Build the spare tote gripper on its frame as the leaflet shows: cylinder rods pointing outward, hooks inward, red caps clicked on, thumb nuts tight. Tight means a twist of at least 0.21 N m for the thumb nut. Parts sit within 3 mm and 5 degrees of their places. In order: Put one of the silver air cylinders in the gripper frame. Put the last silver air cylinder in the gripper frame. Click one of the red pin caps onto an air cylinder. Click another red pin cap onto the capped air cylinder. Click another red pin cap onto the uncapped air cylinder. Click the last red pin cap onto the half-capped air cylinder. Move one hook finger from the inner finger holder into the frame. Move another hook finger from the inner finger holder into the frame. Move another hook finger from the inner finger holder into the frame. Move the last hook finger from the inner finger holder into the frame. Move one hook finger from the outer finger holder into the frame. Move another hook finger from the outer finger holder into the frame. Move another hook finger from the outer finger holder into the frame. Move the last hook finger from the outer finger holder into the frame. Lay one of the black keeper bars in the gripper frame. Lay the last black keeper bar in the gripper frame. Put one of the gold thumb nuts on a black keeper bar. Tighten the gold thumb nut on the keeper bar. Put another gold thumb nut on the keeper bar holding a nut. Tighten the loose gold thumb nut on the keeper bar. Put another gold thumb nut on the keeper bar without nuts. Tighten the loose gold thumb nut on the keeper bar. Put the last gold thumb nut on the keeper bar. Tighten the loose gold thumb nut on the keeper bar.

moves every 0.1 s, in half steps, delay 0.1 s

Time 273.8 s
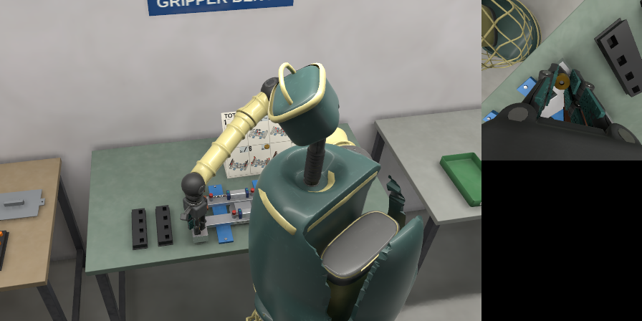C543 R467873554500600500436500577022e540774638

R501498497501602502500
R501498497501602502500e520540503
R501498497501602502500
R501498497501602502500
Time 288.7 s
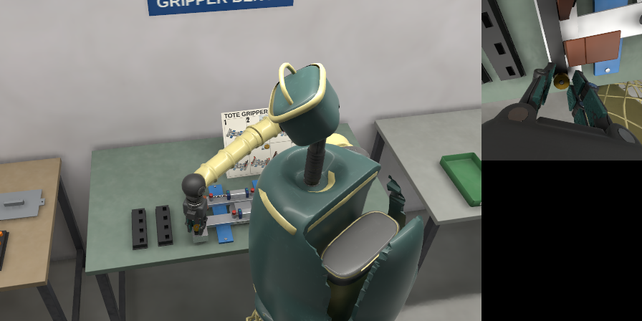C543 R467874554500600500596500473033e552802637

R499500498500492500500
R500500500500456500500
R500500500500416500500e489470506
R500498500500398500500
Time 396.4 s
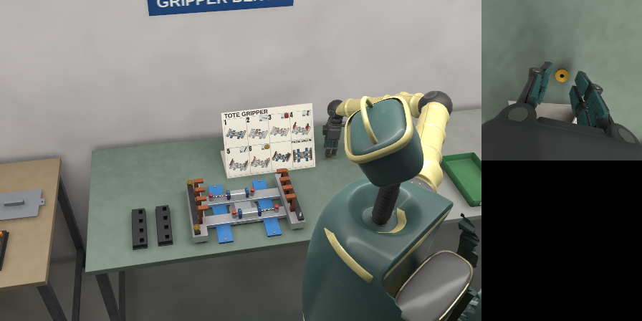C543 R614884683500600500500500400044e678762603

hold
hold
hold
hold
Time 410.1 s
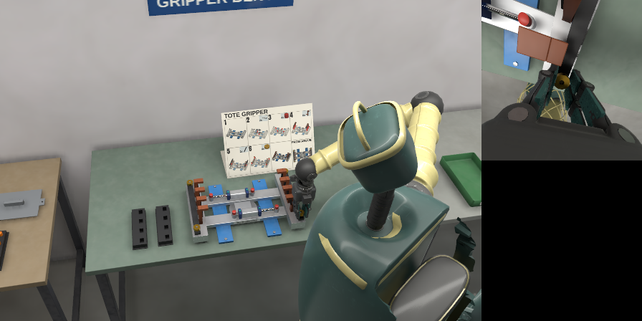C543 R570873575501600500599500513023e673763605

R497500499501602502500
R497500497503602501500
R495500498503600501500e506514498
R495500498501602502500
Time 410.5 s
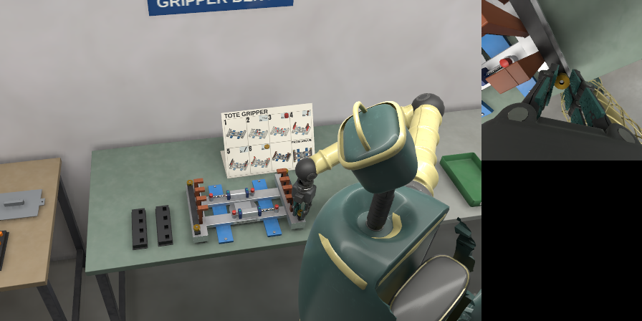C543 R570873575501600500580499440023e674765605

R495500498501604502500
R495500498501602502500
R495500498501602502500e507510497
R495500498501602502500
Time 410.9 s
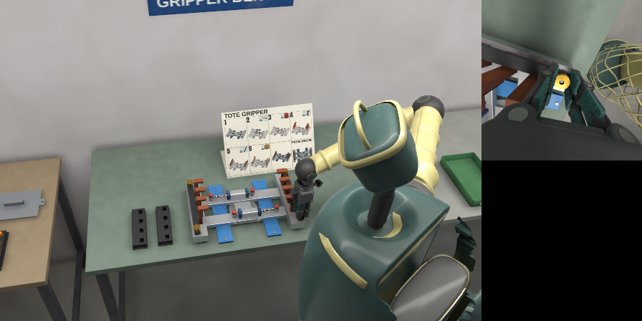C543 R570873575501600500515500401023e675767604

R495500498501602502500
R495500498503602501500e506512498
R495500498503602501500
R495500498501602502500
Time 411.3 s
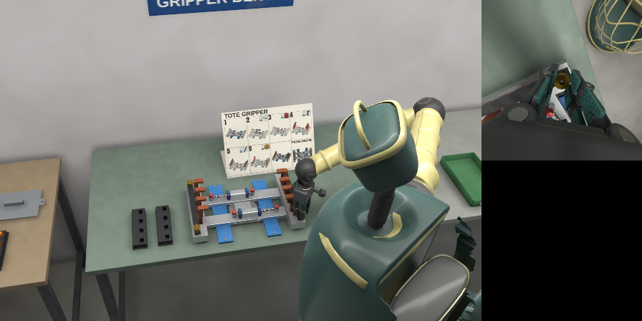C543 R570873575501600500441500419023e676770604

R495500498501602502500
R495502498501602502500e503512497
R495502498501602502500
R495502498501602502500
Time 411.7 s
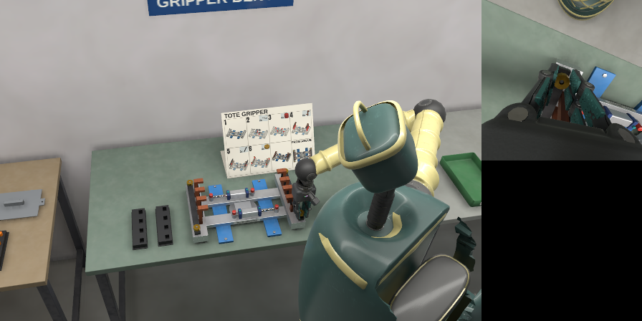C543 R570873575501600500401501483023e677771603

R495502498503602501500e504510499
R495502498503600501500
R495502498501586502500
R495502498501562502514
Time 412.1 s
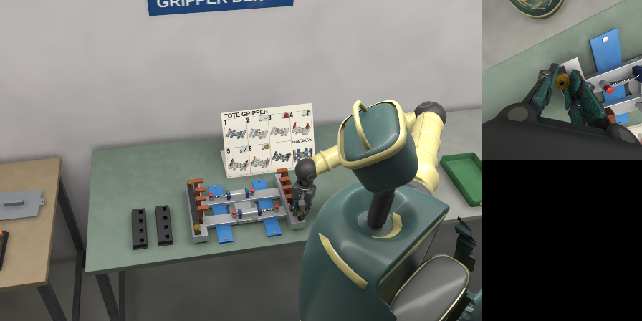C543 R570873575501600500417501556023e677773603

R495500498501536502510
hold
hold
R502500499
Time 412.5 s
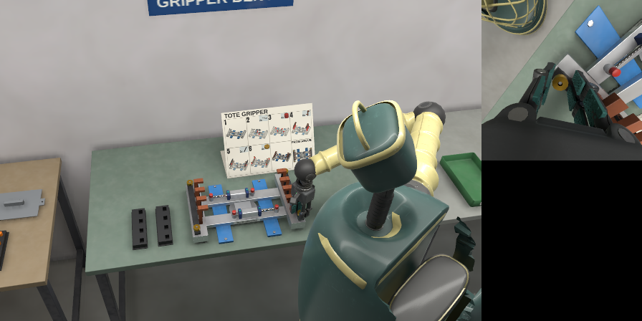C543 R569873575500600500438500578033e677773603

R502500499500474500500e506504498
R499498498500432500500
R499496498500406500500
R497496499500400500500e496494501
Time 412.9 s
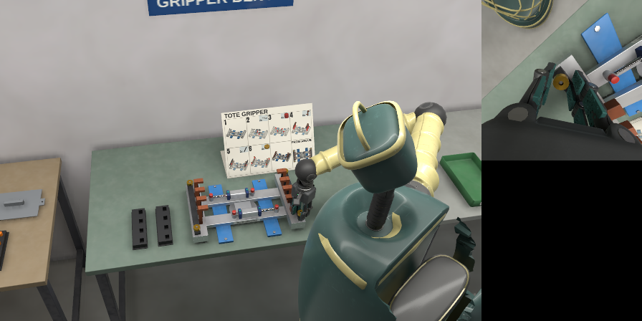C543 R570873575500600500421500561033e678773603

R499500498499400498500
R500500500499400498500
R500500500500400500500e498496501
R499500498500398500500
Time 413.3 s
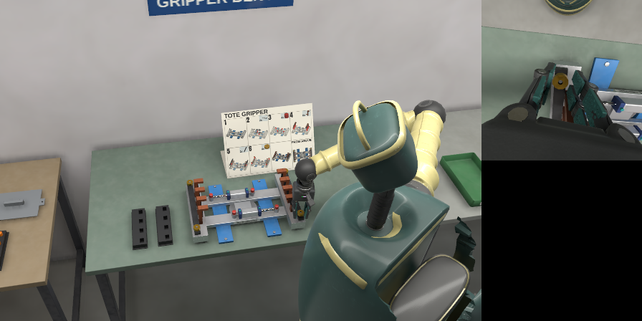C543 R570873575500600500401500489033e677771603

R499500498500398500500
R500498500500398500500e496490501
R500498500499398498500
R500500500499398498500e497492503
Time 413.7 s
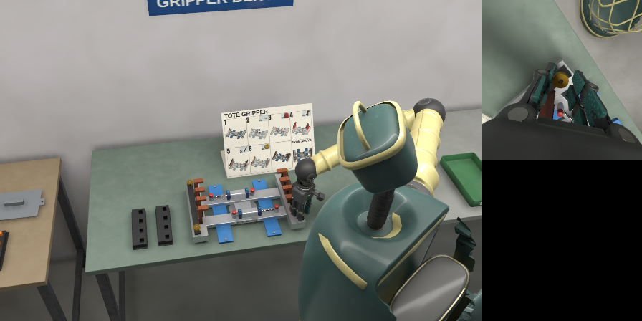C543 R570873575500600500436500423033e676770603

R500500500500400500500
R499500498500400500500e501494502
R499498498500400500500
R499498498500400500500
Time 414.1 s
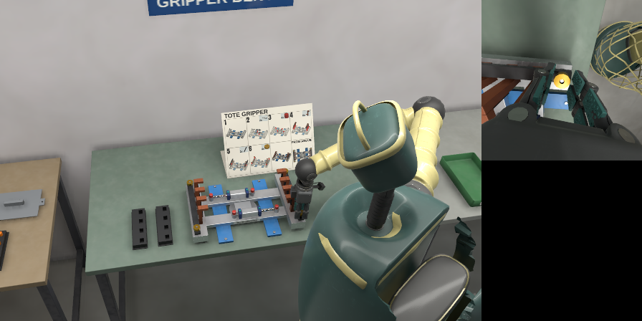C543 R570873575500600500509500400033e675768604

R500498500499400498500e494494502
R500500500499398498500
R499500498500398500500
R499498498500398500500e493488503
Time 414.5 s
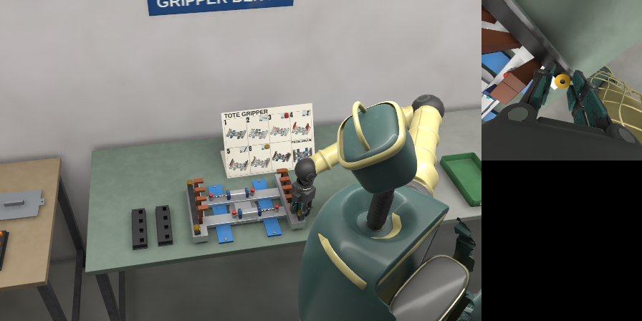C543 R570873575501600499576499435033e674766605

R499498498500400500500
R498500501500400500500e494492502
R500500500500400500500
R500500500499398498500e494494502
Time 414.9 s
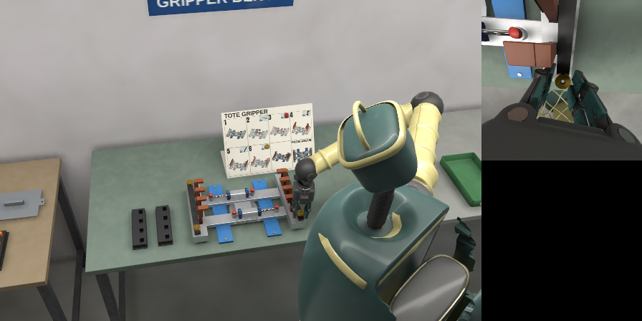C543 R569873575500600500600500507033e673764605

R500498500500398500500
R499500498500400500500
R499498498500400500500e494490502
R500498500499402498500
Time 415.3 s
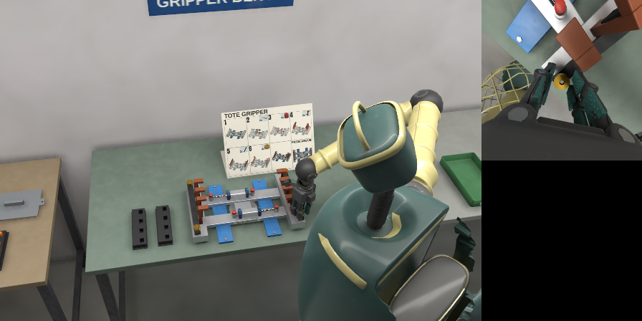C543 R570873575500600500567500574033e672761606

R500500500499426498500
R500500500500450500482e498494501
R499498498500476500500
R499498498500492500500
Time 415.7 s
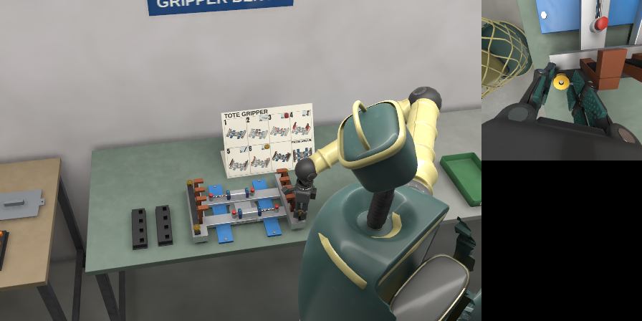C543 R570873575500600500515500599031e671759606

hold
hold
hold
R497498499500546500500
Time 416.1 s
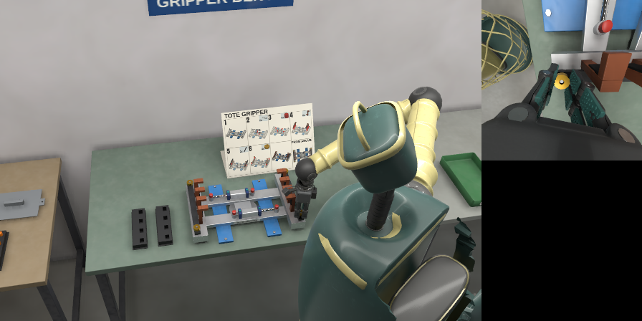C543 R570873575500600500511500599023e671759606

R497498499500588500500e506514498
R497498499503602501500
R497498499503606501500e508514499
R497498499501604502500
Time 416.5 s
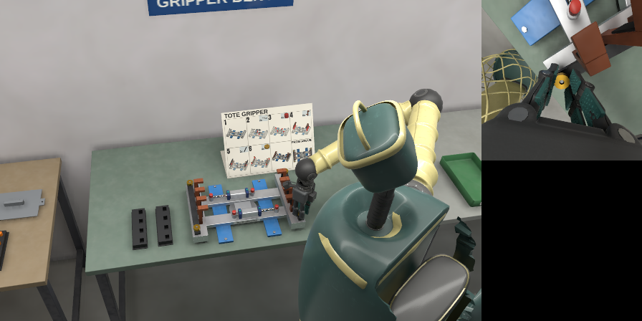C543 R570873575500600500566500575023e672761606

R497498499501604502500
R497498499502604499500e503514497
R497498499500602500500
R497498499501602502500
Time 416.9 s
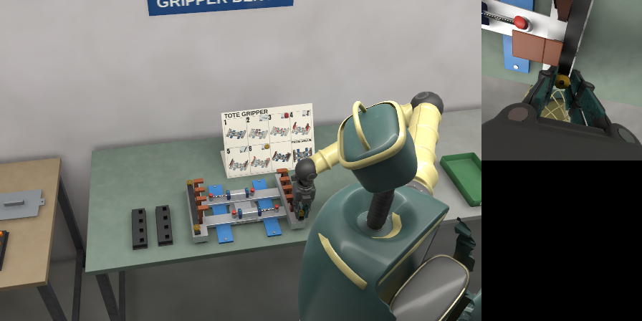C543 R570873575501600500600499506023e673764605

R497498499503602501500e503512497
R496500500502604499500
R496500500501602502500
R495500498501602502500e507512497
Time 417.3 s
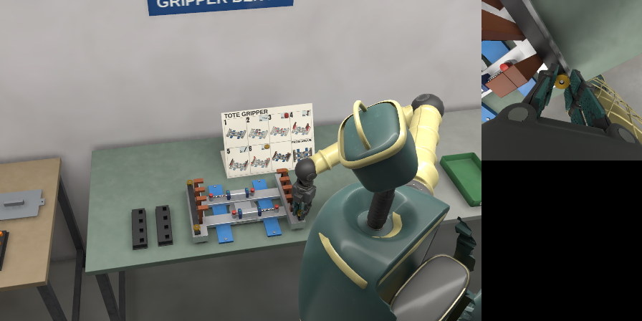C543 R570873575501600500574499433023e674766605

R497500499501602502500
R497500497501602502500
R495500498503604501500e504512499
R495500498503604501500
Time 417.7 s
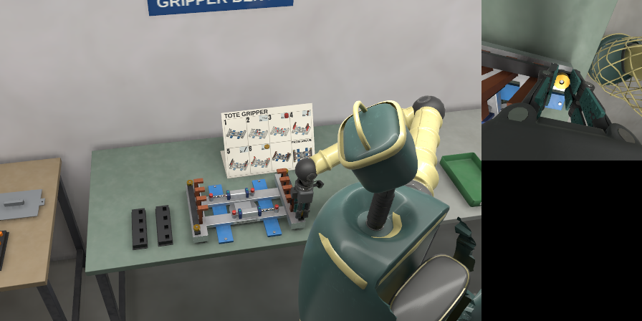C543 R570873575501600500506499400023e675767604

R495500498501602502500
R495500498501600502500
R495500498501604502500e505514496
R495500498501604502500
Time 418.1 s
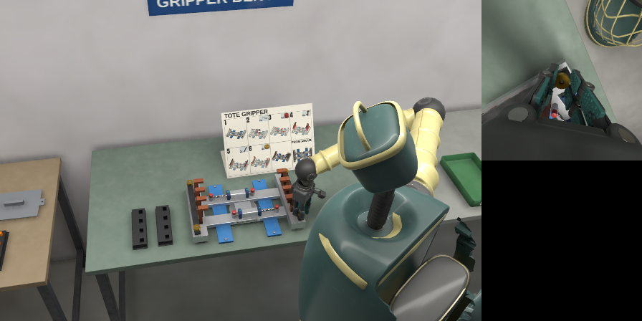C543 R570873575501600500434500425023e676769604

R495500498501602502500
R495500498501602502500
R495500498503602501500e501512497
R495500498503602501500
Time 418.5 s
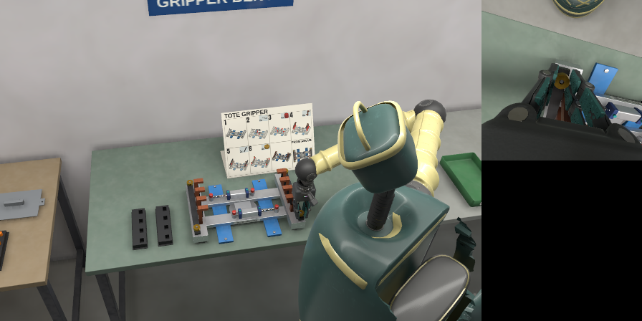C543 R570873575501600500400501494023e677771603

R495500498501602502500
R495500498501602502500
R495500498501584502500e506508498
R495500498501558502515
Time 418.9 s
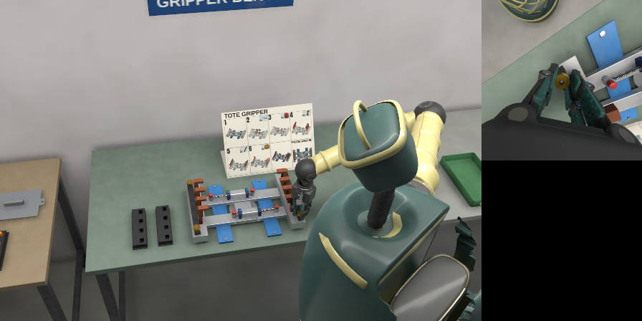C543 R570873575501600500423501564023e677772603

R495500498501532502510
hold
hold
hold
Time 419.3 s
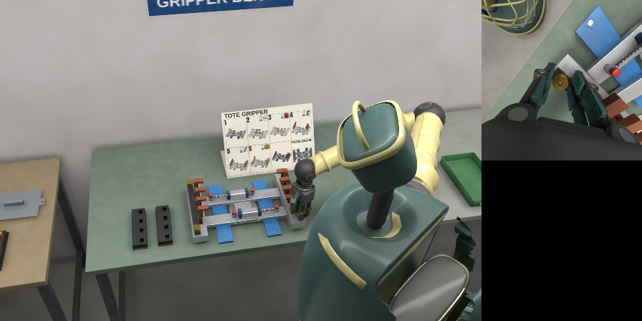C543 R569873575500600500438500579033e677773603

R502500499500470500500
R499500498500428500500e500500500
R499498498500404500500
R500498500500398500500
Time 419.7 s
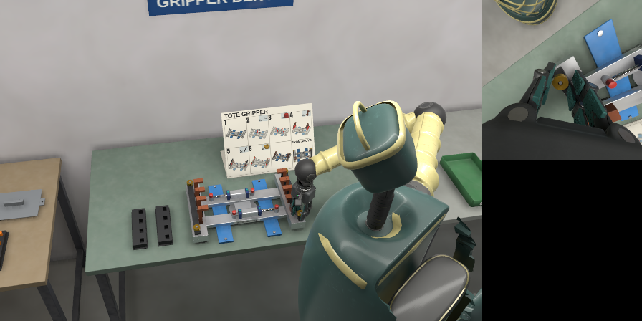C543 R570873575500600500415500552033e678773603

R500498500500400500500e496492501
R499500498499400498500
R499500498499398498500
R498498501500398500500e498496501
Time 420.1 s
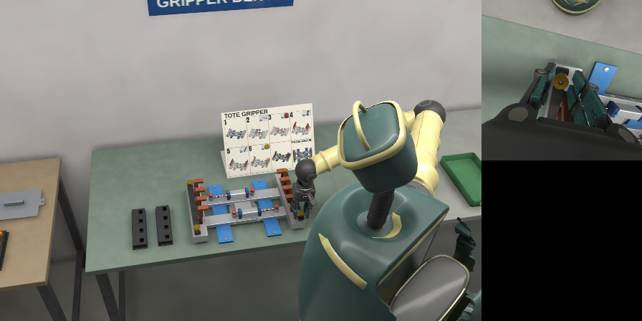C543 R570873575500600500403500478033e677771603

R500498500500398500500
R501500497500400500500
R499500498500400500500e494492502
R500500500499398498500
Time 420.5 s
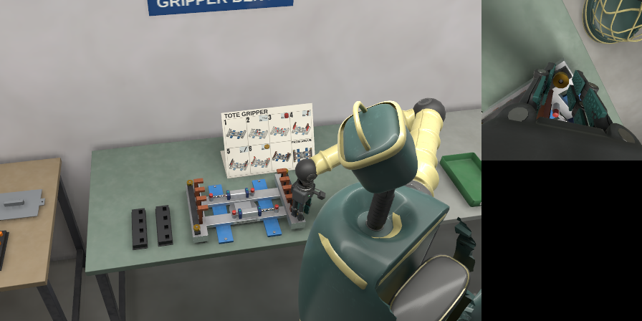C543 R570873575500600500446500416033e676770604

R500498500499400498500e494494502
R499498498500398500500
R499500498500398500500
R498500501500400500500e496496501
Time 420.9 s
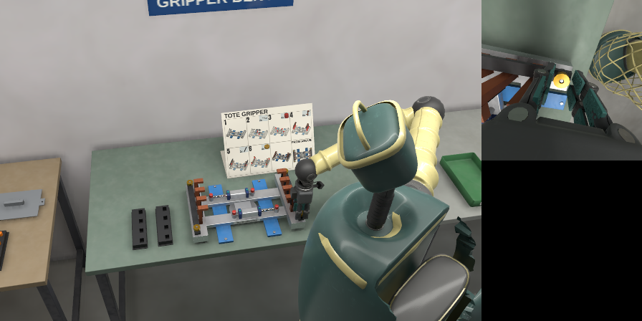C543 R570873575500600500520500402033e675768604

R500500500500400500500
R500498500500400500500
R500498500500398500500e494490502
R499500498499398498500
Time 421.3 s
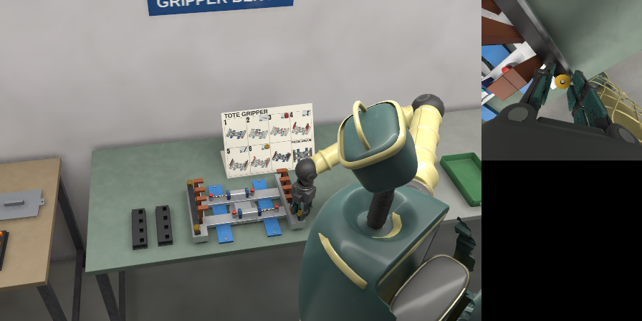C543 R570873575500600500583500444033e674766605

R499498498499400498500e494494502
R497498499500400500500
R500500500500398500500
R500498500500398500500e494488502
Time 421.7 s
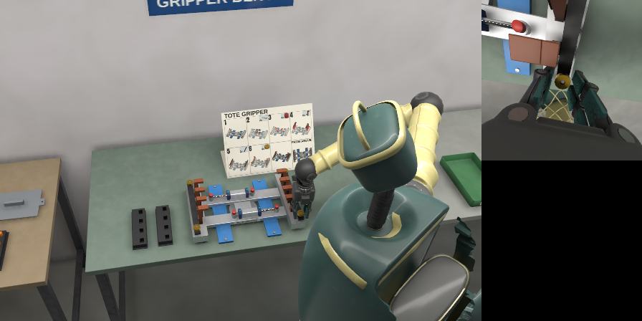C543 R570873575500600500598500518033e673764605

R500498500500398500500
R499500498499398498500e495492504
R499500498499400498500
R500500500500406500500
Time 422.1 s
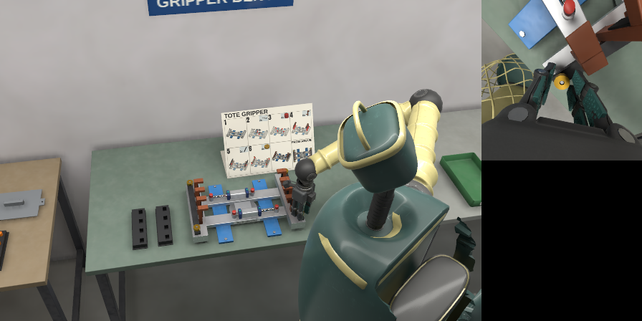C543 R570873575501600500557500582033e672761606

R498498501500428500500e496492501
R499498498500454500482
R499498498500478500500
hold
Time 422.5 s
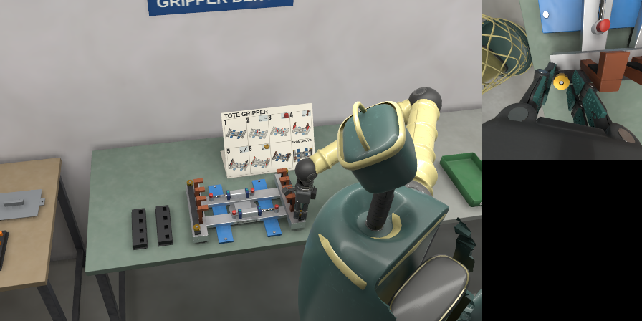C543 R570873575500600500513500599026e671760606

R498500501
R498500501500500500500
hold
hold
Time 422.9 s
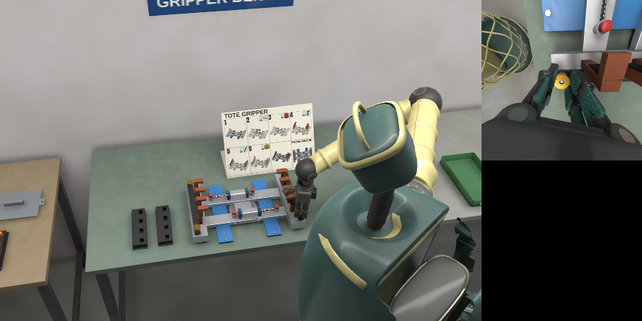C543 R570873575500600500512500599023e671759606

R497500499500544500500
R497500499500588500500e504512499
R497500499500600500500
R497500499503602501500e506514500
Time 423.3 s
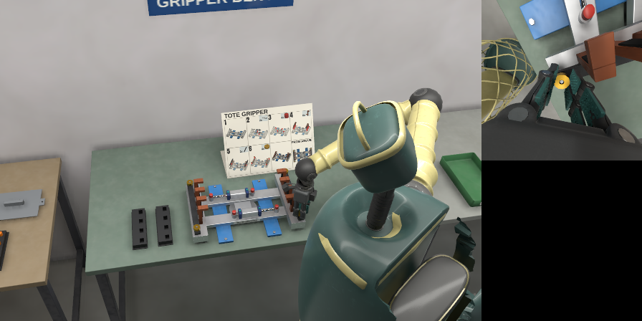C543 R570873575500600499551500586023e671760606

R497500499503604501500
R497500499501604502500
R497500499500604500500e505514496
R497500499500602500500
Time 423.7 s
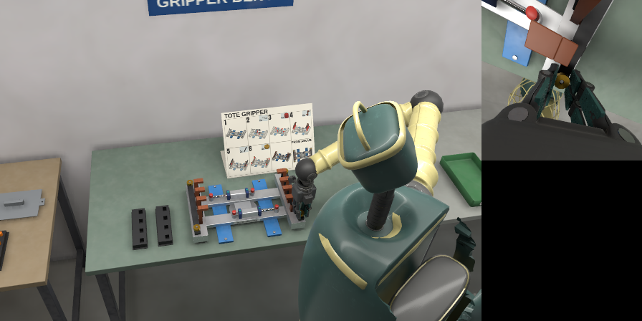C543 R570873575501600500596500526023e672762605

R497500499501602502500
R497500499503602501500e503514497
R497500497503604501500
R495500498501604502500
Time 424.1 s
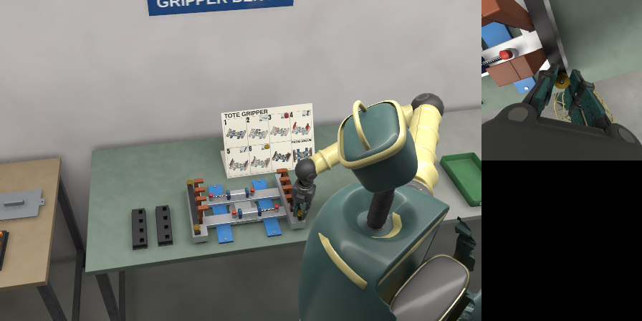C543 R570873575501600500587499451023e674765605

R495500498501602502500e507514497
R495502498501602502500
R497502497501602502500
R495502498501604502490
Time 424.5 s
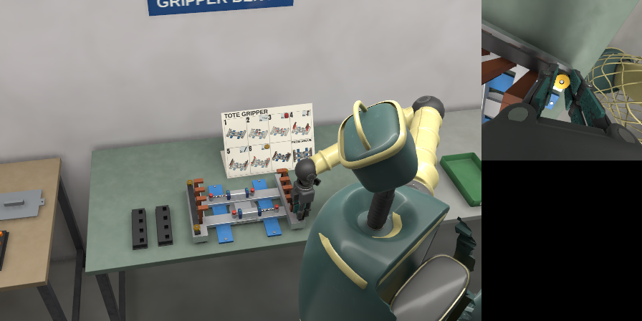C543 R570873575501600500529499404023e675768604

R495502498501604502500e507512497
R495502498501604502500
R495502498503602501500
R495502498503604501500e504510499
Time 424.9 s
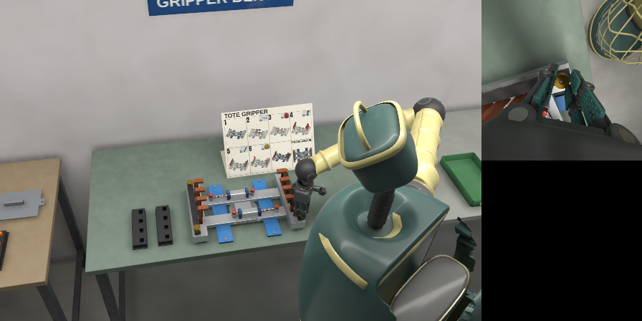C543 R570873575501600499453500412023e676769604

R495502498501604502500
R495502498501602502500
R495502498501604502500e503514497
R495502498501604502500
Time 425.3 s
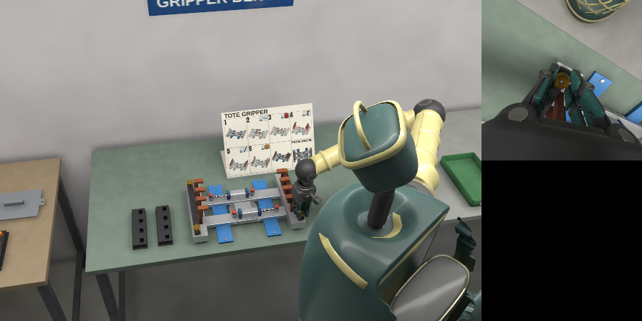C543 R570873575501600500405501469023e676771603

R495502498501602502500
R495502498501602502500
R495502498501604502500e503512497
R495502498501592502500
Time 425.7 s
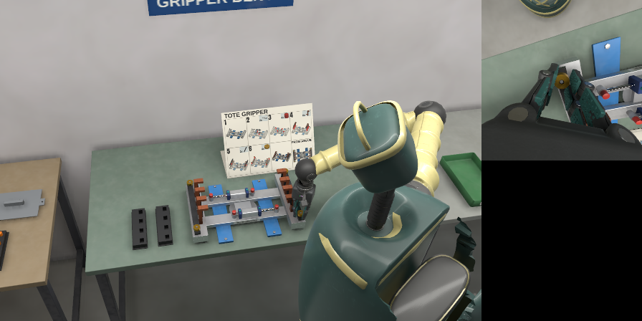C543 R570873575501600500410501544023e677772603

R495502498501566502500
R495502498501540502515
R495502498501520502510
hold
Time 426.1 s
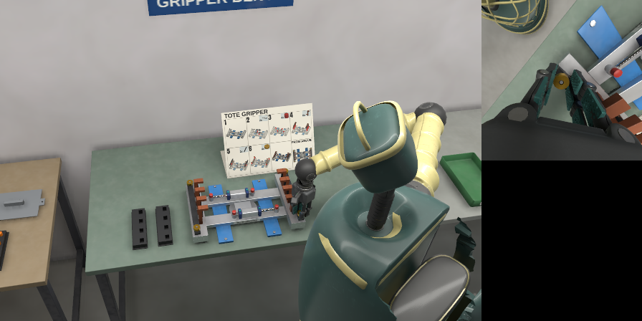C543 R570873575500600499437501578036e678773603

hold
hold
hold
R499498498502480499500
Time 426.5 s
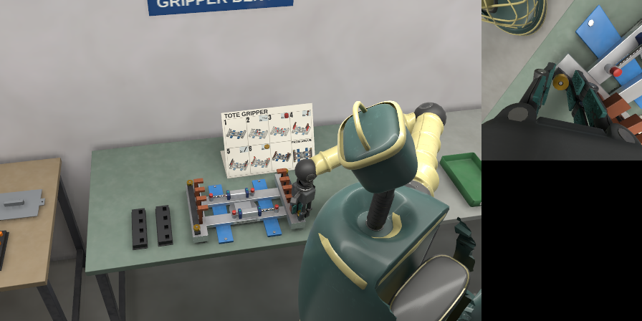C543 R570873575500600500438500579033e678774603

R499498498502440499500e498498501
R500500500500410500500
R500500500499400498500
R499498498499398498500e499496503
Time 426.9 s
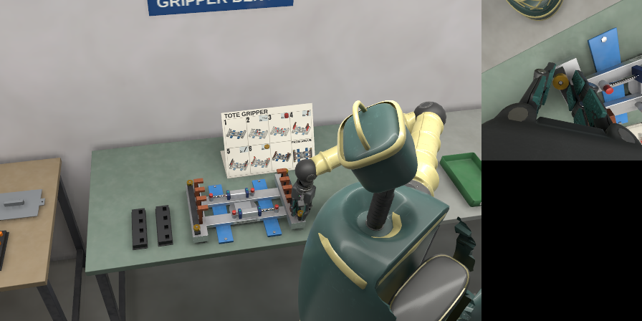C543 R570873575500600500408500540033e678773603

R499498498500400500500
R500500500500400500500
R500500500500400500500
R499500498499398498500e496498501
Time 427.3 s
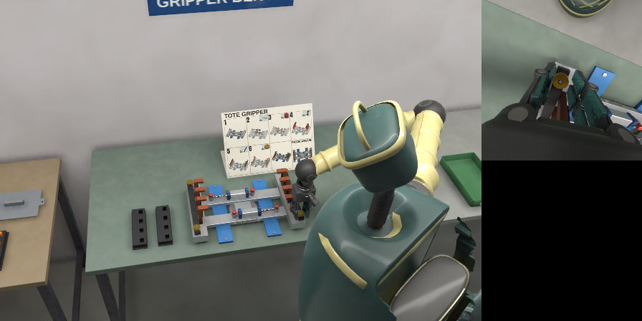C543 R570873575500600500406500465033e677771603

R499498498499398498500
R500500500500398500500
R500500500500400500500
R500500500499400498500e497492503
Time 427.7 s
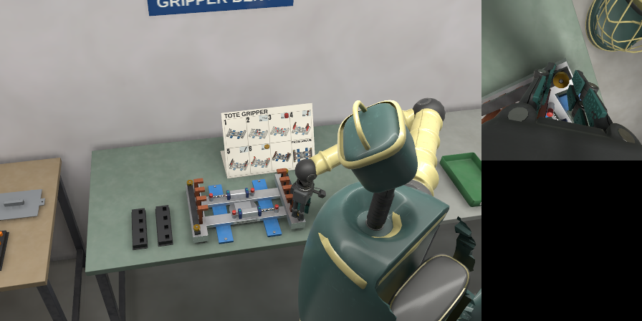C543 R570873575500600500458500409033e676770604

R498498501500398500500
R499498498500398500500e498496501
R499498498500400500500
R499500498499400498500
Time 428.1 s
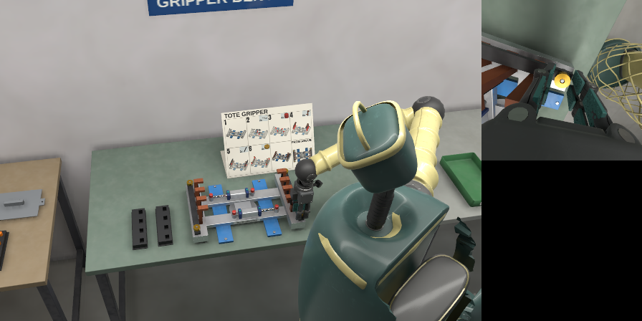C543 R570873575500600500533500406033e675768604

R500500500499398498500e497490503
R500498500500400500500
R499500498500398500500
R499500498500400500500e493490503
